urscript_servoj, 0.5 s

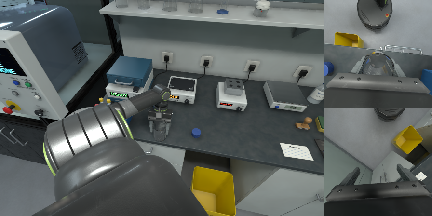R joints 49 11 68 14 -116 8, 642 -234 218, 0 0 -100, 0 100 0, 110. L joints 1 48 83 58 -98 43, 358 496 59, -18 -19 -96, -73 69 0, 68. Torso joints 906. Camera 100 70 738, 38 58 -72, 84 -54 0
servoj([0.8536, 0.2005, 1.1906, 0.2412, -2.0214, 0.1450]) # right
rq_move(0) # right
servoj([0.0172, 0.8408, 1.4571, 1.0208, -1.7080, 0.7418]) # left
rq_move(97) # left
set_torso([0.906])

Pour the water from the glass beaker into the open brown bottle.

servoj([0.8526, 0.2002, 1.1927, 0.2408, -2.0224, 0.1456]) # right
servoj([0.0174, 0.8382, 1.4498, 1.0166, -1.7026, 0.7343]) # left
rq_move(11) # left
